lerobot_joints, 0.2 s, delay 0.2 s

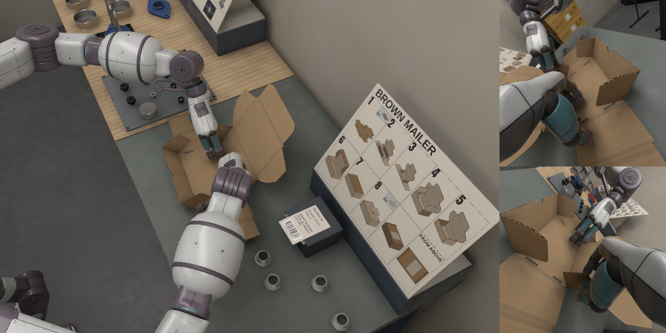R joints 85 41 -59 97 75 -54 -41, 809 -84 58, 38 2 -92, 18 98 10, 0, tips 23 46 133, 28 64 136, 9 56 79. L joints 96 41 -73 84 102 -64 -62, 786 117 23, 12 -2 -99, 6 100 -1, 61, tips 20 -17 152, 30 -101 154, 6 -97 154. Torso joints 426. Base. Camera 488 -785 1201, 26 53 -81, 90 -44 0
{"right_j1.pos": 85.1, "right_j2.pos": 41.1, "right_j3.pos": -58.9, "right_j4.pos": 96.8, "right_j5.pos": 74.6, "right_j6.pos": -53.7, "right_j7.pos": -40.9, "right_grip.pos": 0, "right_thumb_x.pos": 22.9, "right_thumb_y.pos": 46.4, "right_thumb_z.pos": 132.7, "right_index_x.pos": 27.7, "right_index_y.pos": 64.5, "right_index_z.pos": 135.9, "right_middle_x.pos": 8.8, "right_middle_y.pos": 55.8, "right_middle_z.pos": 78.6, "left_j1.pos": 95.7, "left_j2.pos": 40.7, "left_j3.pos": -72.7, "left_j4.pos": 84.0, "left_j5.pos": 101.7, "left_j6.pos": -64.0, "left_j7.pos": -61.6, "left_grip.pos": 51, "left_thumb_x.pos": 19.7, "left_thumb_y.pos": -17.3, "left_thumb_z.pos": 152.3, "left_index_x.pos": 30.2, "left_index_y.pos": -100.6, "left_index_z.pos": 153.5, "left_middle_x.pos": 6.1, "left_middle_y.pos": -96.8, "left_middle_z.pos": 154.1, "t1.pos": 426.3, "forward.pos": 0.0, "left.pos": 0.0, "turn_left.pos": 0.0}

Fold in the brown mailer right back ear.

{"right_j1.pos": 82.0, "right_j2.pos": 42.7, "right_j3.pos": -58.5, "right_j4.pos": 101.0, "right_j5.pos": 69.5, "right_j6.pos": -50.4, "right_j7.pos": -35.0, "right_grip.pos": 0, "right_thumb_x.pos": 24.7, "right_thumb_y.pos": 52.1, "right_thumb_z.pos": 130.0, "right_index_x.pos": 28.7, "right_index_y.pos": 57.5, "right_index_z.pos": 131.0, "right_middle_x.pos": 8.8, "right_middle_y.pos": 55.9, "right_middle_z.pos": 78.6, "left_j1.pos": 94.7, "left_j2.pos": 40.3, "left_j3.pos": -73.3, "left_j4.pos": 82.8, "left_j5.pos": 101.0, "left_j6.pos": -63.3, "left_j7.pos": -62.5, "left_grip.pos": 39, "left_thumb_x.pos": 21.3, "left_thumb_y.pos": -21.6, "left_thumb_z.pos": 152.6, "left_index_x.pos": 30.1, "left_index_y.pos": -97.1, "left_index_z.pos": 154.0, "left_middle_x.pos": 6.1, "left_middle_y.pos": -96.2, "left_middle_z.pos": 154.1, "t1.pos": 425.2, "forward.pos": 0.0, "left.pos": 0.1, "turn_left.pos": 0.0}
